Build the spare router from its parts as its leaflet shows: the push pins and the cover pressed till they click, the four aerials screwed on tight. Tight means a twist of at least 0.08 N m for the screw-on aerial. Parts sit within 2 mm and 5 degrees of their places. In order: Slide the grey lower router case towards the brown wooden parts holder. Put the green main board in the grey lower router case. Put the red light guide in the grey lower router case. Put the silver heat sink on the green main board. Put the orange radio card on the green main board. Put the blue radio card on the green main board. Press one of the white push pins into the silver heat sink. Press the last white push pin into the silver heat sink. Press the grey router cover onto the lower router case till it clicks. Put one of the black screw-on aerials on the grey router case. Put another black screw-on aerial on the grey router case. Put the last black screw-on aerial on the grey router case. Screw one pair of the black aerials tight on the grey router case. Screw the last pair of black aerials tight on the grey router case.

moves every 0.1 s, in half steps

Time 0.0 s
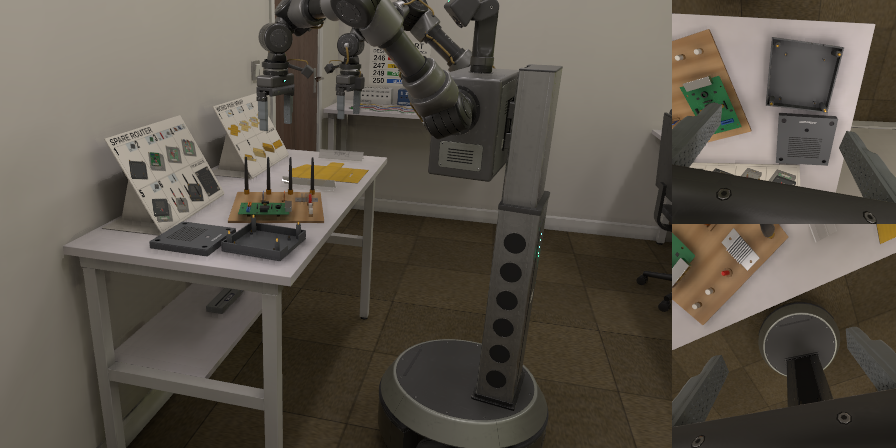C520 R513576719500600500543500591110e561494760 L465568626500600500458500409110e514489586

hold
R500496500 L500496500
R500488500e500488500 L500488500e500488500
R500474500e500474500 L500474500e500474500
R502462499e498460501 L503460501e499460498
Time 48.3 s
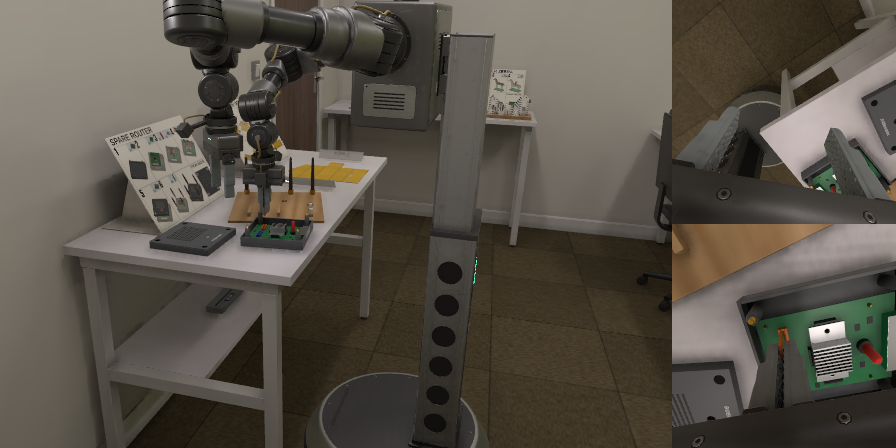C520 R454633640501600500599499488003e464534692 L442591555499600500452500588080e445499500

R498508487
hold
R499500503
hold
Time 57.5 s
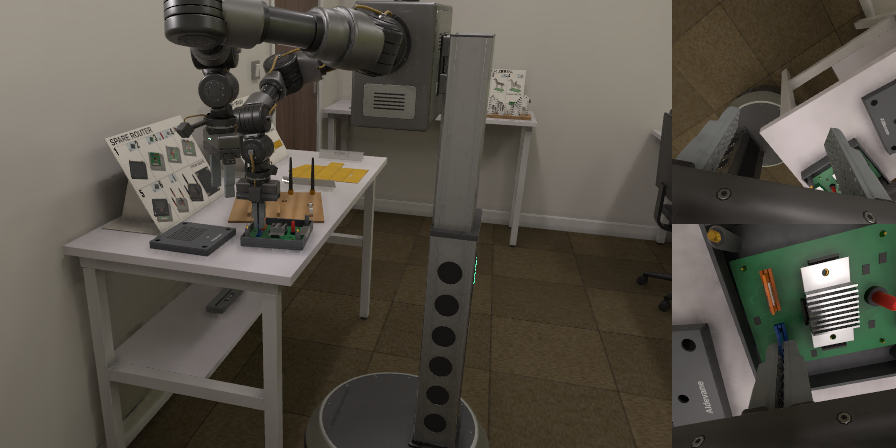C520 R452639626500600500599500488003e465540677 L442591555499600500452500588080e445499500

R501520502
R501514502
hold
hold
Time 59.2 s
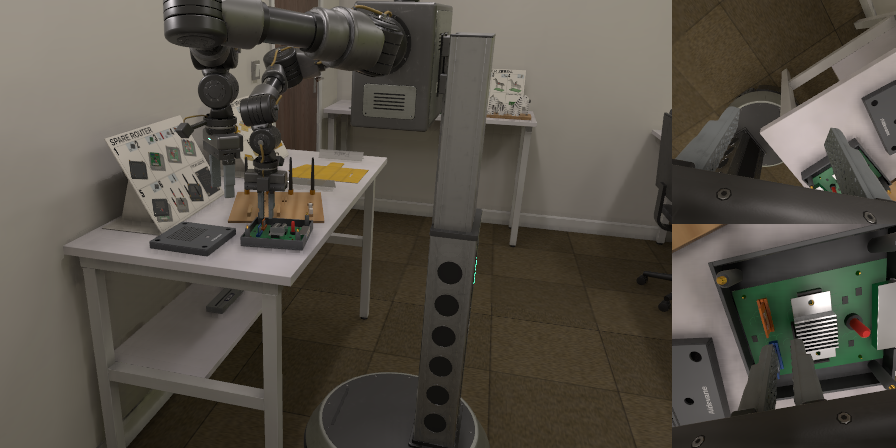C520 R458633634499600500600501491016e464536689 L442591555499600500452500588080e445499500

R582500611500488500500
R582504611501488497500e524496607
R582504611501488497500e532498605
R578504609502486499500e536496605
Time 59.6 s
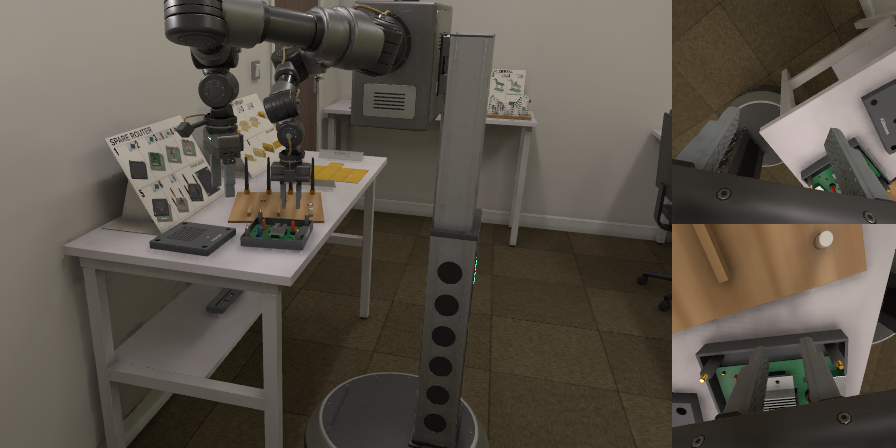C520 R473633657500600500600500500030e469535710 L442591555499600500452500588080e445499500

R573504598500488500500
R560504582500490500500
R540502554
R519502524
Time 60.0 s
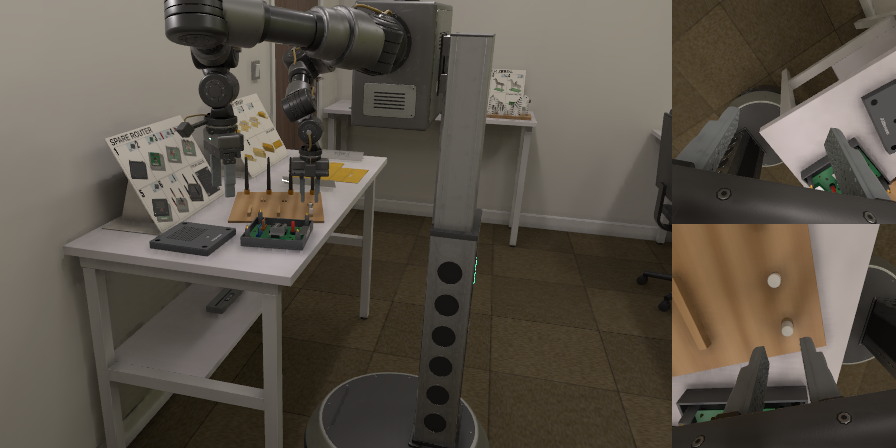C520 R485633673499600500600501506030e476536726 L442591555499600500452500588080e445499500

hold
R499500498
hold
hold
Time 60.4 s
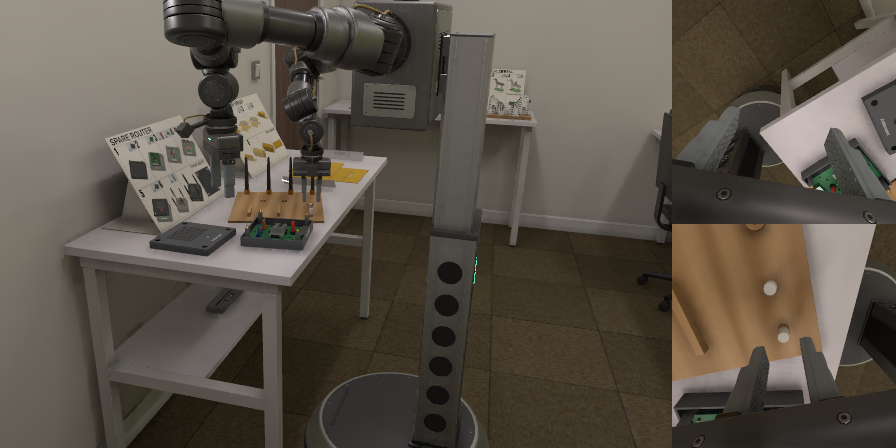C520 R486634673499600500600501506030e476536727 L442591555499600500452500588080e445499500

hold
hold
R498500501
hold
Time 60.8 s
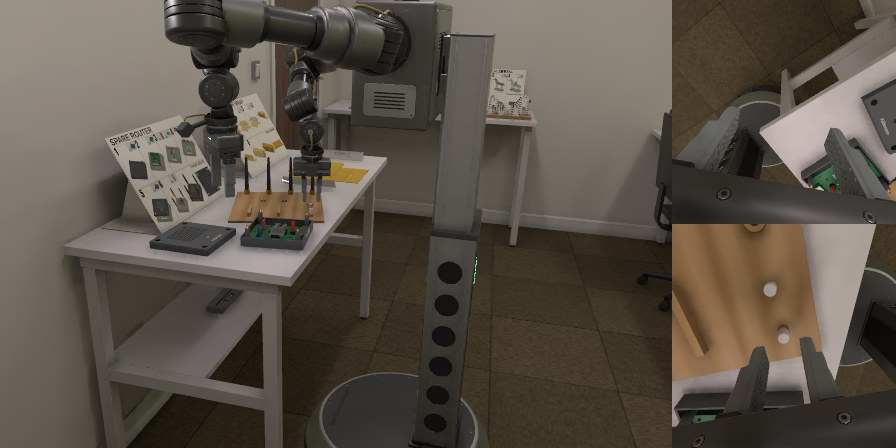C520 R486634674499600500600501506030e476536727 L442591555499600500452500588080e445499500

hold
hold
R503516501500498500500
R502532499
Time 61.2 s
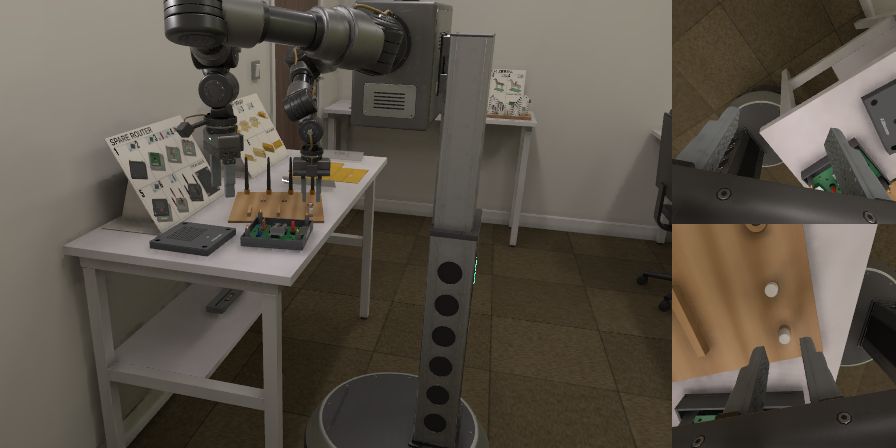C520 R485634674499600500600501507030e476536727 L442591555499600500452500588080e445499500

R502542499
R500538500
R501528502
R501514502500500500500
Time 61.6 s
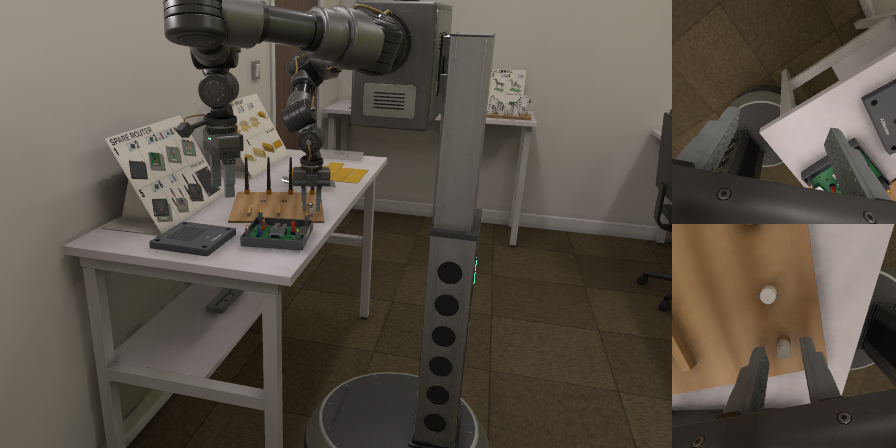C520 R486642674500600500600500507030e478542727 L442591555499600500452500588080e445499500

hold
hold
R500500500500500500470
hold
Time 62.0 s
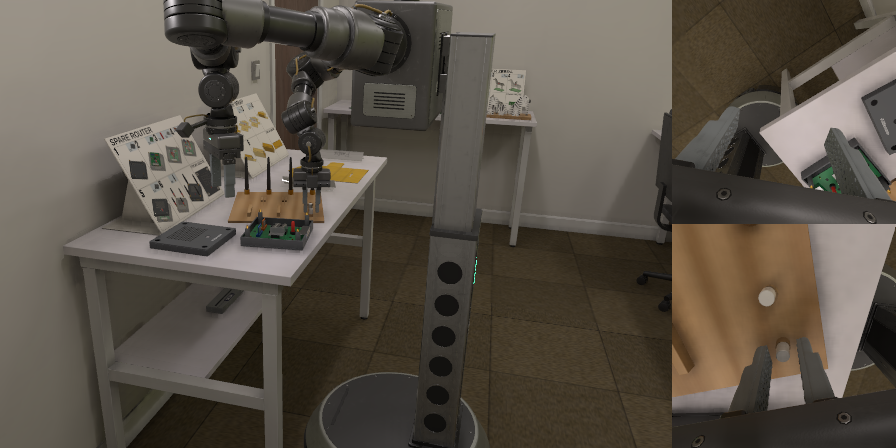C520 R486642674500600500600500507017e479543727 L442591555499600500452500588080e445499500

hold
hold
hold
hold
R499472498
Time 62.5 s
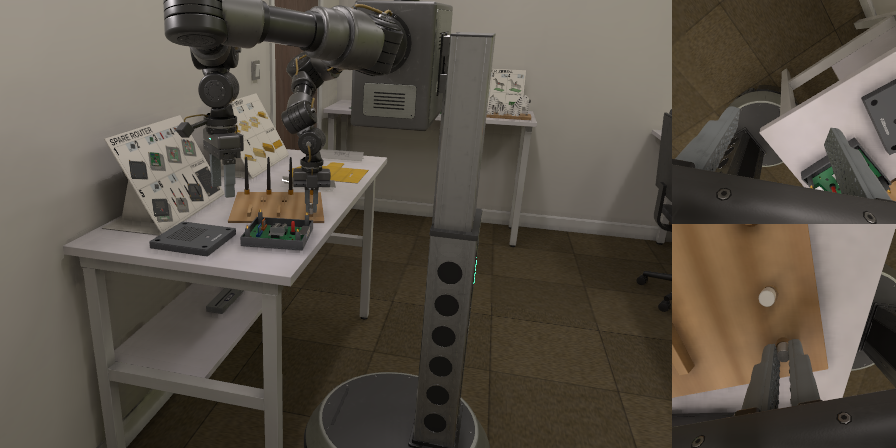C520 R486642674500600500600500507010e479543727 L442591555499600500452500588080e445499500

R496446493
R481436458500504500500
R466450421502510499500e446462417
R451468392502512499500e443476390
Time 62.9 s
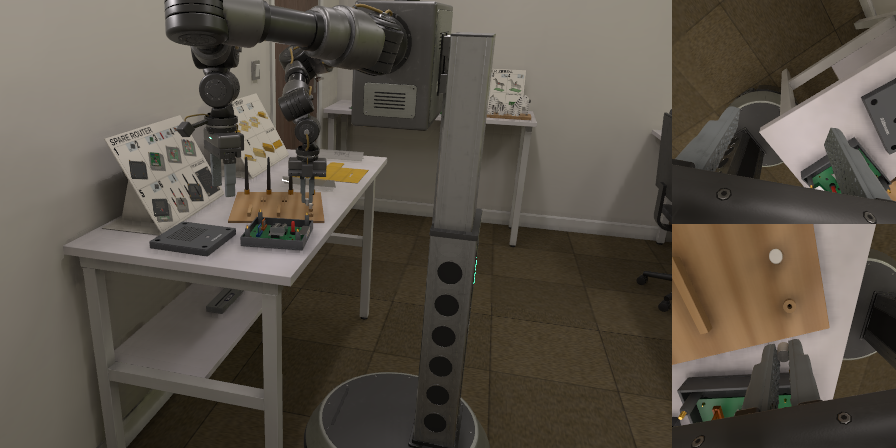C520 R482631664500600500600500503010e473536720 L442591555499600500452500588080e445499500

R446484382500512500500e453488383
R447494379500512500500
R448500381500514500500
R449502383498514501500
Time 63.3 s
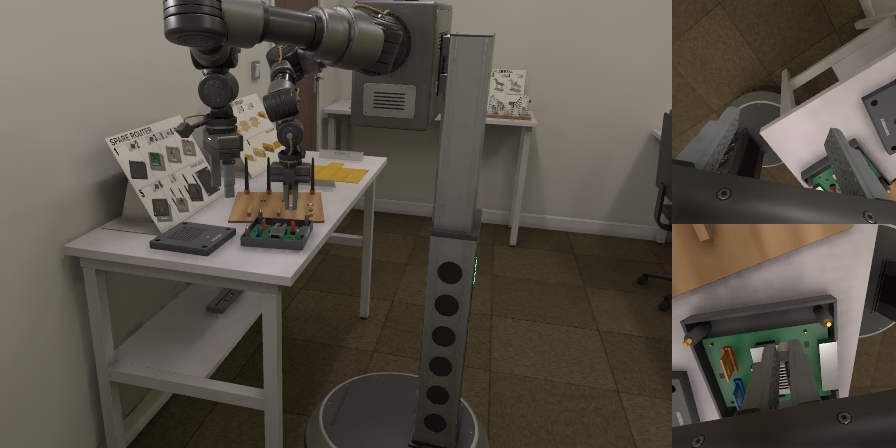C520 R471630641501600501600499494010e465534697 L442591555499600500452500588080e445499500

R451504386498512501500
R458510407498510501500
R473518435
R487516469
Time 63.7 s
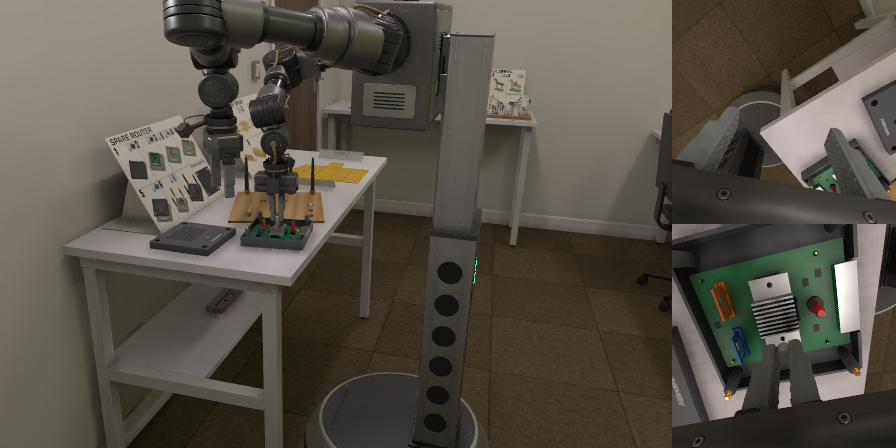C520 R464633624501600500599499489010e464537680 L442591555499600500452500588080e445499500

R496506491501502502500
L502498504
hold
hold
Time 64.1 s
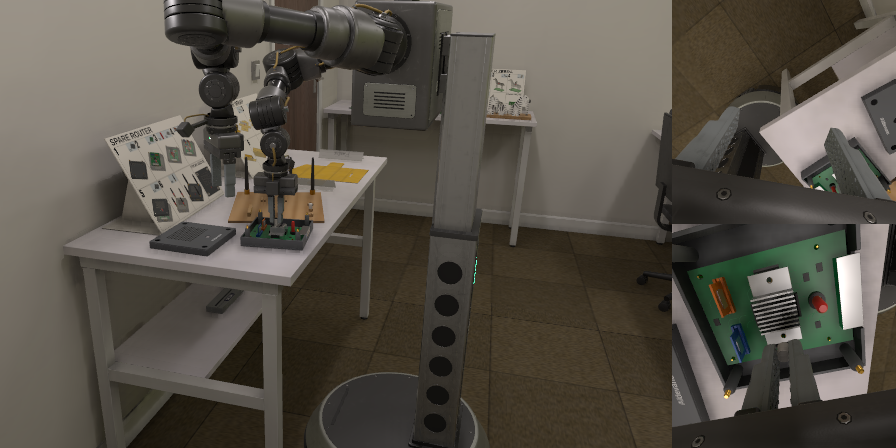C520 R464633624500600500599500488010e464537678 L442591555499600500452500588080e445499500

R500510500
R498518501
R500522500
R500520500498498501500
